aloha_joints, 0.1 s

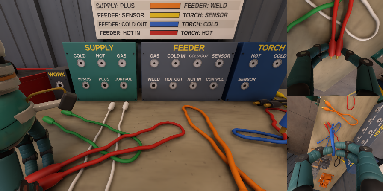R joints 134 84 -87 95 123 -111 18, 392 -296 404, 1 1 -100, 90 44 1, 3, tips 0 -13 130, 12 7 132, -12 8 132. L joints 60 60 -56 136 73 -96 118, 310 174 23, 1 0 -100, -83 -56 -1, 30, tips 0 24 145, 12 -23 146, -12 -24 146. Torso joints 473. Base. Head 0 23. Camera 201 0 211, 92 0 -39, 0 -100 0
[1.048, 1.050, -0.980, 2.368, 1.275, -1.668, 2.060, 0.24, 0.000, 0.024, 0.145, 0.012, -0.023, 0.146, -0.012, -0.024, 0.146, 2.343, 1.457, -1.511, 1.658, 2.153, -1.932, 0.315, 0.03, 0.000, -0.013, 0.130, 0.012, 0.007, 0.132, -0.012, 0.008, 0.132, 0.473, 0.000, 0.000, 0.000, 0.001, 0.398]

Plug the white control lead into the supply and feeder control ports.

[1.011, 1.119, -0.968, 2.414, 1.276, -1.643, 2.022, 0.13, 0.000, 0.015, 0.142, 0.012, -0.015, 0.143, -0.012, -0.017, 0.145, 2.330, 1.589, -1.485, 1.734, 2.155, -1.937, 0.255, 0.00, 0.000, -0.005, 0.126, 0.012, -0.001, 0.128, -0.012, 0.001, 0.127, 0.473, 0.000, 0.000, 0.000, 0.002, 0.397]
